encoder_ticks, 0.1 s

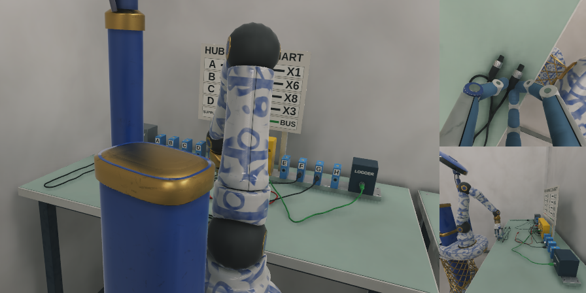R joints -17 8 23 135 -26 43 -129, 333 144 34, 14 -21 -97, -98 -17 -10, 8, tips 0 -16 146, 7 9 144, -7 6 143. Torso joints 472. Base. Camera -463 -277 545, 81 50 -31, 54 -84 6
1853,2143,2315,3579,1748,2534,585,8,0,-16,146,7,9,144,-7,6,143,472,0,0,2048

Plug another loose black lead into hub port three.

1866,2103,2322,3560,1792,2580,534,0,0,-4,141,0,0,139,-1,0,140,472,0,0,2048
